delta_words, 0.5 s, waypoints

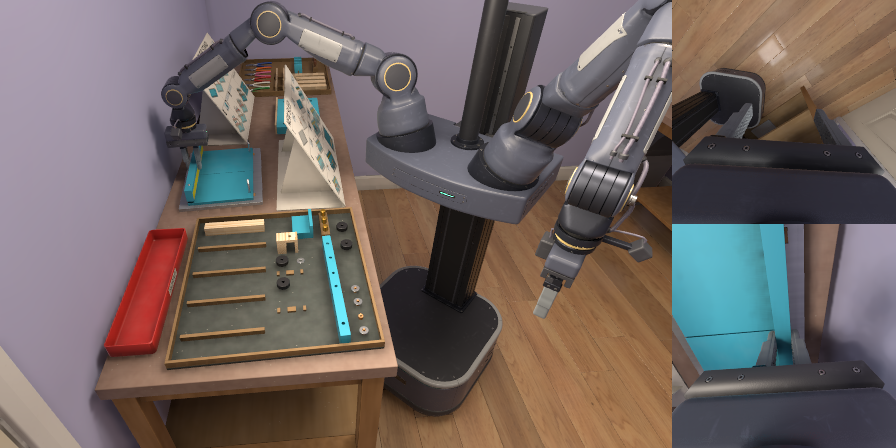R -424 657 1114, 0 100 0, -99 0 -15, 19. L 382 573 525, -1 100 1, -60 0 -80, 90. Base. Camera 713, 0 62 78, 100 0 0

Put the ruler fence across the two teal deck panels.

R down 6 close 8 L right 0 tipaway 0 B500500500
